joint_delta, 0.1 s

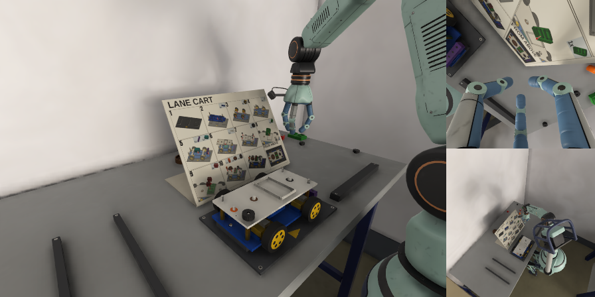R joints 25 6 104 6 60 42, 385 -174 145, 0 1 -100, 34 -94 -1, 31, tips 0 -24 146, 21 12 147, -20 12 146. Torso joints 165. Base. Camera -20 488 360, 71 -60 -37, -64 -77 0

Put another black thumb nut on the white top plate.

R549576415503508452501t500500500i500499500m500500500
